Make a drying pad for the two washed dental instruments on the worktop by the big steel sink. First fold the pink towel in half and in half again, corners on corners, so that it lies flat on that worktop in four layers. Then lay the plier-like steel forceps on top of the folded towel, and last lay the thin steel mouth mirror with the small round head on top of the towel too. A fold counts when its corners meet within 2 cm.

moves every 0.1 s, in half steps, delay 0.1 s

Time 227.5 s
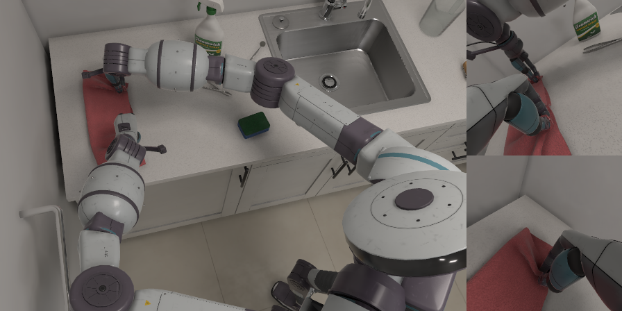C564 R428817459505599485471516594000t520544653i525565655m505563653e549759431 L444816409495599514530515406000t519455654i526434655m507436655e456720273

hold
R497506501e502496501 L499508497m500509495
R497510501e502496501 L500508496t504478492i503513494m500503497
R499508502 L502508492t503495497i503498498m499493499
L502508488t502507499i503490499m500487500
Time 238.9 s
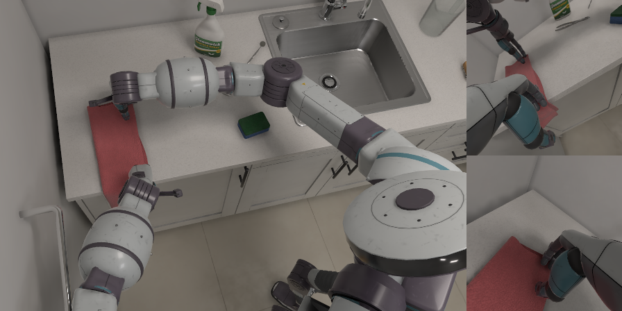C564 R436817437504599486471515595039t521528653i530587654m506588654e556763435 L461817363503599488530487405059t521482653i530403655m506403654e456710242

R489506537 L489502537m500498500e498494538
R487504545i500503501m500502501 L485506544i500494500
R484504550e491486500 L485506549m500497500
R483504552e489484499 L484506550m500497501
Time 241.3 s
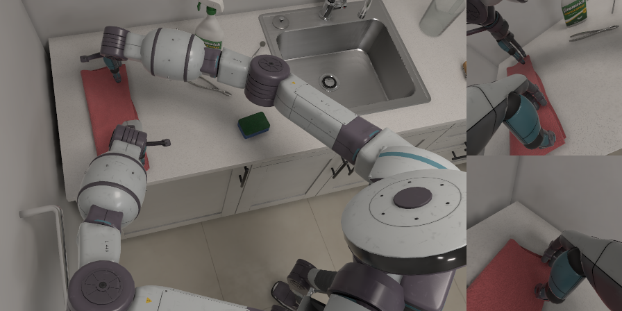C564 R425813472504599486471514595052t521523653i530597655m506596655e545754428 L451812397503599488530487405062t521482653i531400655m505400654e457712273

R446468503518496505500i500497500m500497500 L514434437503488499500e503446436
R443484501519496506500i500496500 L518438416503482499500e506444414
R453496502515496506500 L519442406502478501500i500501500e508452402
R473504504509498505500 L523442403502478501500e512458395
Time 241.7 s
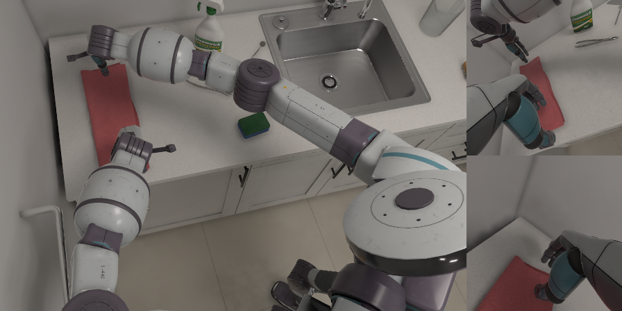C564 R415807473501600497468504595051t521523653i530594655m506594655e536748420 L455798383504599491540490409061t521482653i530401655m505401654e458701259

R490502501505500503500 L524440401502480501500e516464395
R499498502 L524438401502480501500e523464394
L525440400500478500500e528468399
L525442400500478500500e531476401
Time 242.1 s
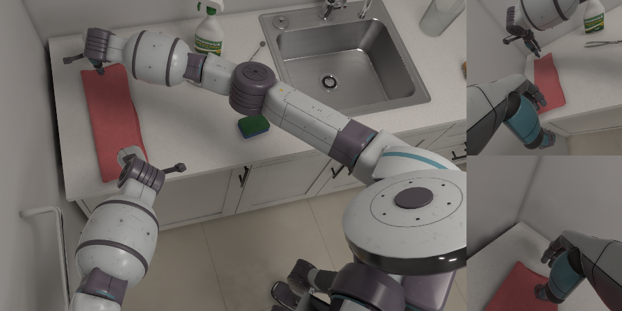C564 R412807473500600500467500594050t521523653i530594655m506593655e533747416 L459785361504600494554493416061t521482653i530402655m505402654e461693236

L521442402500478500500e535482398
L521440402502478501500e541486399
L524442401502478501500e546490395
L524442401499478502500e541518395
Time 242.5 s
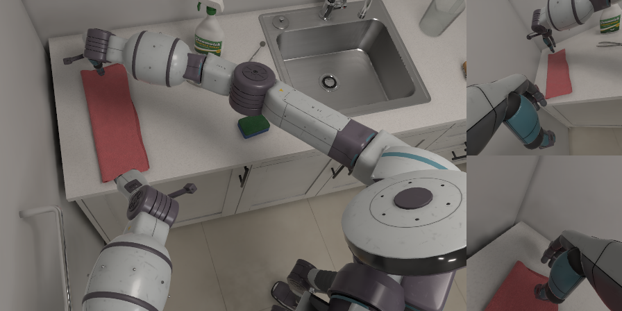C564 R412807473500600500467500595050t521523653i530593655m506593655e533748417 L465770337503600498569496428060t521482653i530402655m505402654e471689207

L524440401499478502500e542534398
L522442401499478502500e547534400
L521440402499480502500e549542406
R500502500 L524444406499480502500
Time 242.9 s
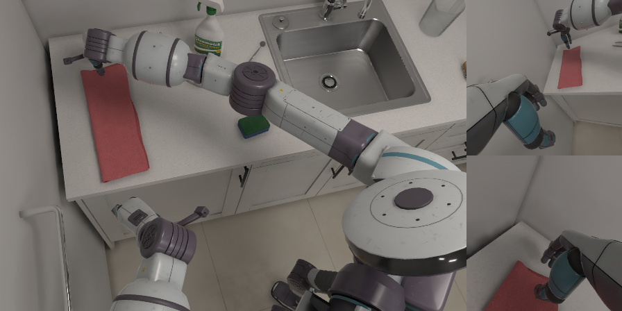C564 R412807473500600500467500594050t521523653i530593655m506593655e533747417 L469759319501600500579499439060t521482653i530402655m505402654e478695189

L522448414499480502500
L516458433499484502500e535534448
L510472456498490499500e521528470
L503488477
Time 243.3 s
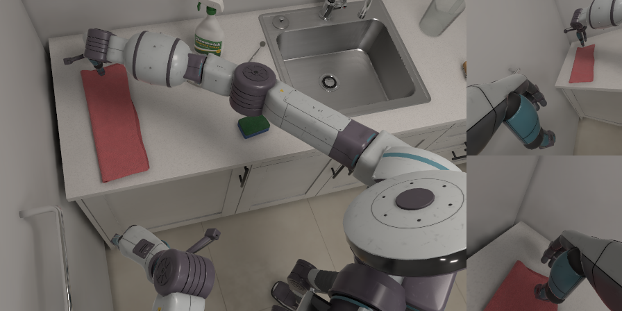C564 R412807473500600500467500595050t521523653i530593655m506593655e533747416 L473748302499600501586501449060t521482653i530402655m505402654e488704173

hold
L498500499
hold
hold
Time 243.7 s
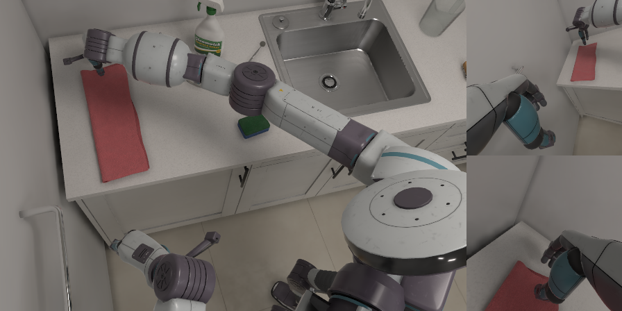C564 R412807473500600500467500594050t521523653i530593655m506593655e533747417 L473748300500600500587500450060t521482653i530402655m505402654e489706171

hold
hold
hold
L502500501
L502498501
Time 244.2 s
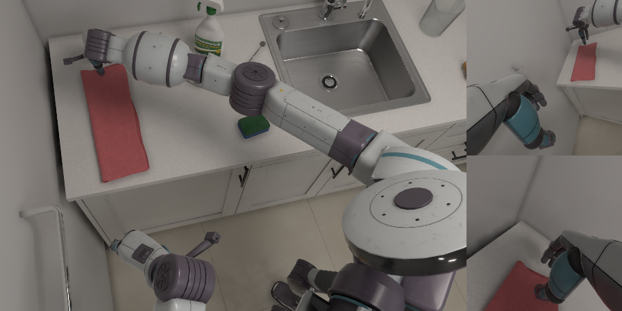C564 R412807473500600500467500594050t521523653i530593655m506593655e533747417 L473748300500600500587500450060t521482653i530402655m505402654e489705171

hold
hold
R500500500501490498500
R499500502502480496500
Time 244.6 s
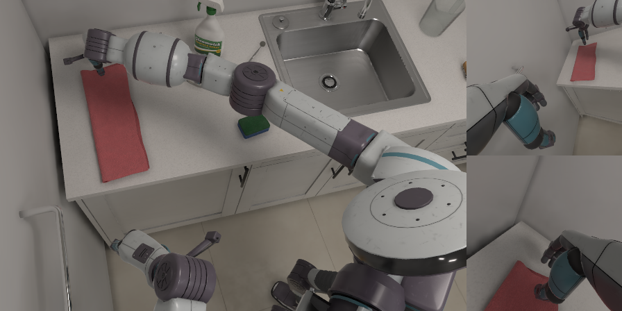C564 R412807473500600500467500594050t521523653i530593655m506593655e533747417 L473747300500600500587500450060t521482653i530402655m505402654e489705171

R501500503506464494500
R499498502509450491500
R500500504511442492500
R501498503511436492500e540504544
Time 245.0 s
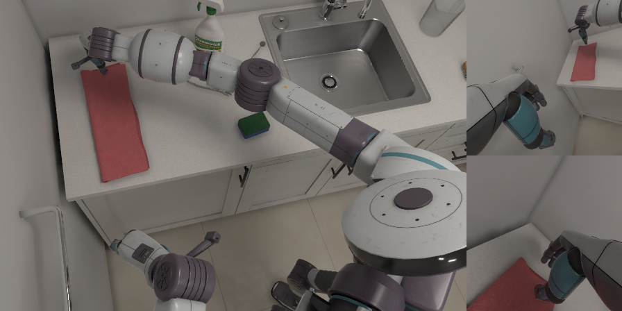C564 R412807474504600505444498583050t521523653i530593655m506593655e537749422 L473747300500600500587500450060t521482653i530402655m505402654e489705171

R503498504513434493500
R503498504514436496500 L500500500
R503502504513436498500
R504506505512436499500
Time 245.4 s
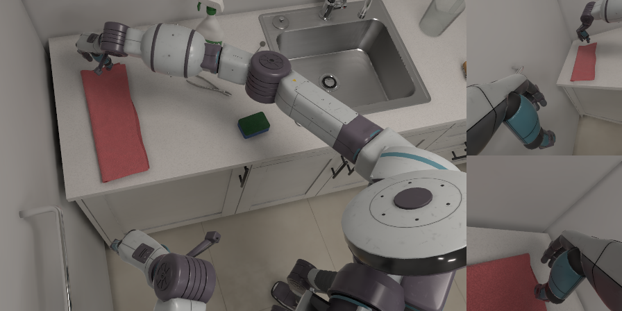C564 R413807475505598518412495548050t521523653i530593655m506593655e546751430 L473747300500600500587500450060t521482653i530402655m505402654e489706171

R504512505512436502500
R504514505513436505500e528516520
R506516506513438505500
R506514506512442507500
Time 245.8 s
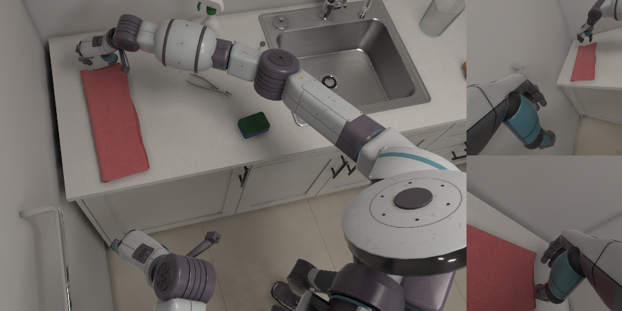C564 R413809476493596528400493501050t521523653i530593655m506593655e552754435 L473747300500600500587500450060t521482653i530402655m505402654e489705171

R506516506510444507500
R505514507508444507500
R503512506506454506500
R503508504504470505500
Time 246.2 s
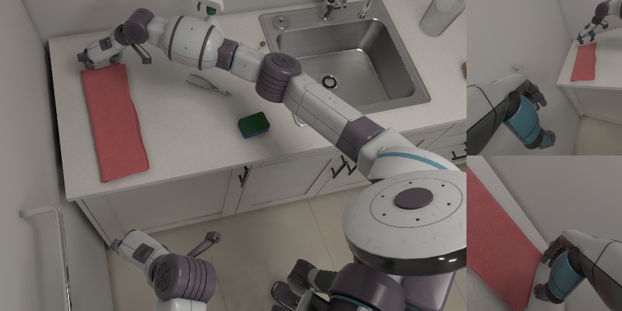C564 R413811478476592530410490458050t521523653i530593655m506593655e553758434 L473747300500600500587500450060t521482653i530402655m505402654e489705171

R503506499503484504500
hold
hold
hold
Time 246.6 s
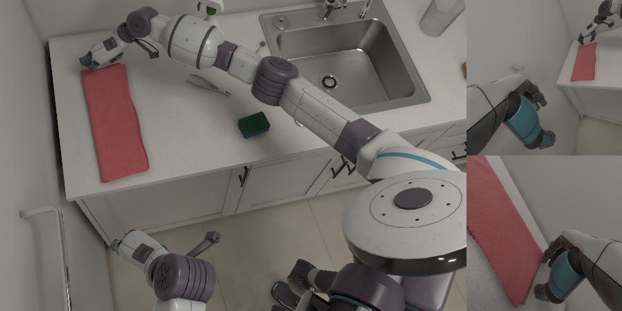C564 R414813478468591528417488445050t521523653i530593655m506593655e551759432 L473747300500600500587500450060t521482653i530402655m505402654e489705171

R498504499
R498510499
R500518500
R502522501
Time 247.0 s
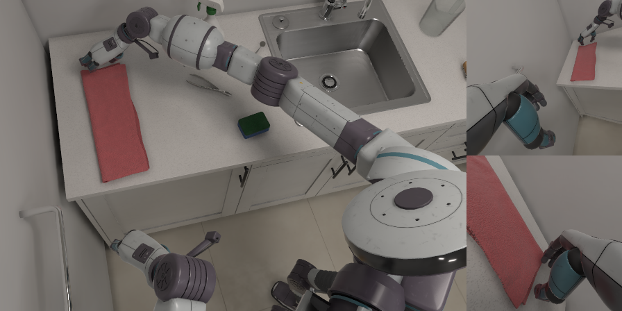C564 R414813478469591528417488445050t521523653i530593655m506593655e551759432 L473747300500600500587500450060t521482653i530402655m505402654e489705171

R500520500
R498516499
R498510499
R500508500
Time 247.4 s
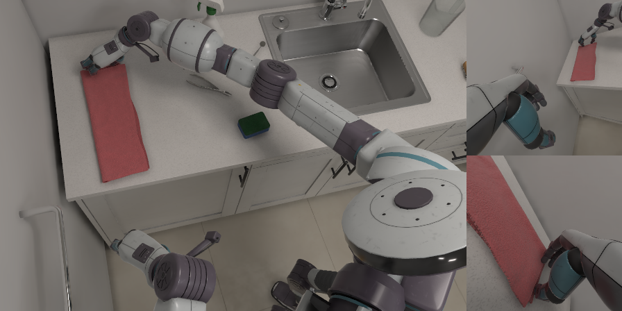C564 R414818478469591528417488445050t521523653i530593655m506593655e550761431 L473747300500600500587500450060t521482653i530402655m505402654e489705171

Rt501500501
Ri500500499
hold
hold
R497506501500502500500t502496500i499504500m500503500
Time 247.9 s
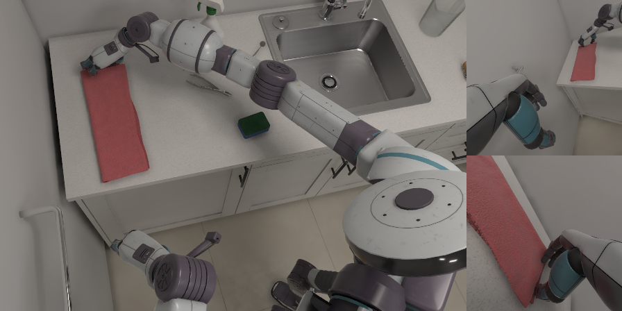C564 R414818478469591528417489445050t520523653i530593654m506593655e550761430 L473747300500600500587500450060t521482653i530402655m505402654e489705171

R496508500501502498500t502492500i499508500m500507500
R494508499501502498500t502487500i500512500m500510500
R494506499501504498500t503487500i500512500m500507500
R495506502t503488500i500509500
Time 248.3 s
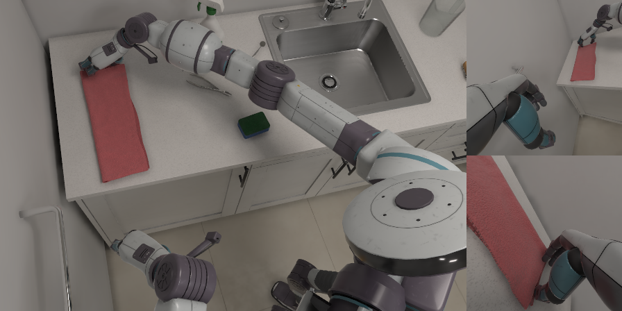C564 R413818477470591529416490446061t520519653i529600654m506600655e549760430 L473747300500600500587500450060t521482653i530402655m505402654e489705171

R495506502500504500500t503491500i500505500
R496506500501504498500t503493500
R496506500501504498500i501500500
R497506501t501503500i500498501m500499500
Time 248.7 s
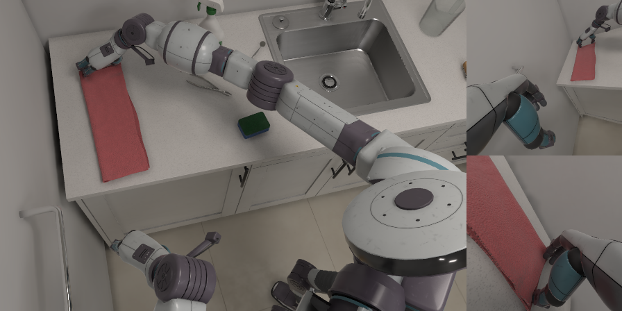C564 R411818477472591531415491448076t521509653i529608654m506603655e547760429 L473747300500600500587500450060t521482653i530402655m505402654e489705171

Rt501512500i500494501m500497500
Rt501520499i500489500m500495499
Rt502521498i500488499m500494499
Rt501513499i500490499m500494499
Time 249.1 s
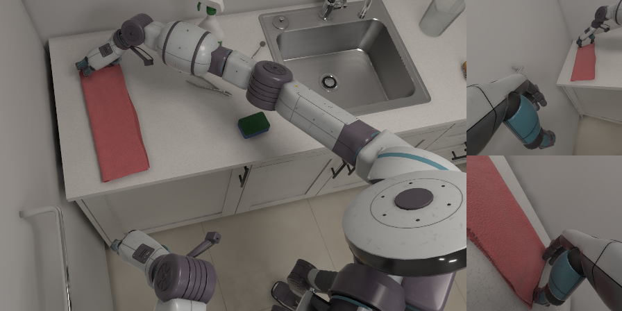C564 R411818477473591532414492449063t521518653i530603655m506600654e547759428 L473747300500600500587500450060t521482653i530402655m505402654e489705171

Rm500494500
Ri500496500m500494500
Rt500499500
Rt500498500m500497500
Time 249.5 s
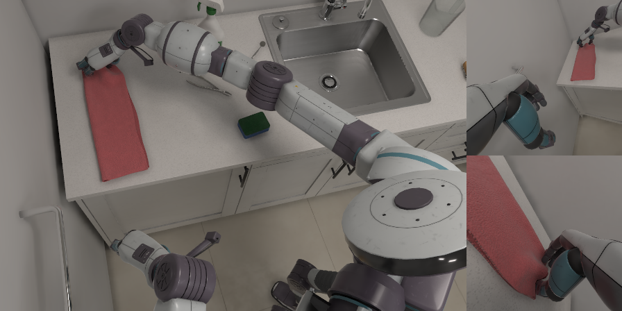C564 R411818477473591531414491450043t522530652i529594654m506593654e547760429 L473747300500600500587500450060t521482653i530402655m505402654e489705171

R502498501
R502490501t500497501
R500476500
R500464500i500500501m500500501
